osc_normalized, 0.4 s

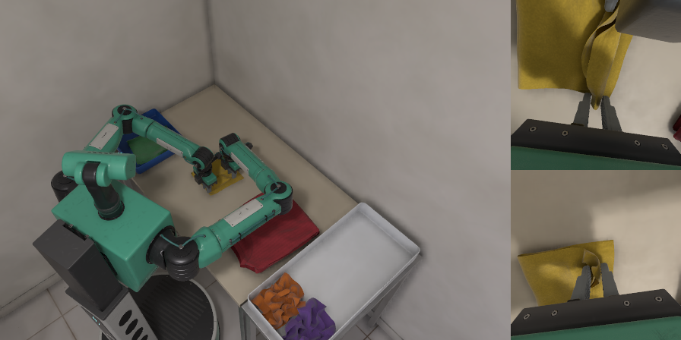R 618 -47 30, -1 0 -100, -30 -95 0, 18. L 494 2 30, -1 0 -100, -31 -95 0, 18. Base. Camera -299 -758 1543, 52 33 -79, 54 -84 0

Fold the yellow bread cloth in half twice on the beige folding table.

[-0.011, -0.027, 0.003, 0.000, 0.000, 0.000, 0.68, -0.011, -0.028, 0.011, 0.000, 0.000, 0.000, 0.67, 0.000, 0.000, 0.000]
